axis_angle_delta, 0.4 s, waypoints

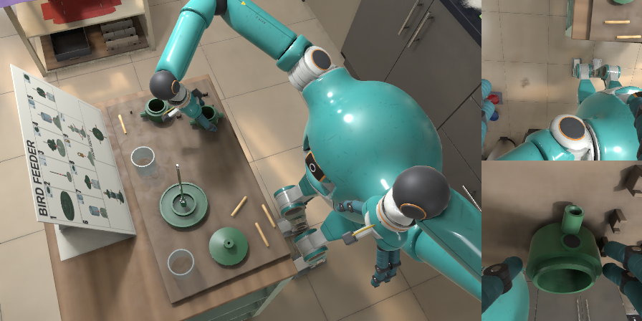R 385 -273 47, -47 -7 -88, 16 -99 -1, 77, tips 0 -47 145, 12 48 147, -12 48 147. L 262 264 314, 0 0 -100, 0 -100 0, 126, tips 0 75 145, 12 -74 147, -12 -74 147. Base. Camera 597 357 1019, -23 -41 -88, -93 37 7

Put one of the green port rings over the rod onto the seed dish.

right position: 0.0 0.0 0.0; gripper: 7.2; thumb: 0.0 0.3 0.0; index: 0.0 0.1 0.0; middle: 0.0 -0.8 0.0
base: 0.0 0.0 0.0
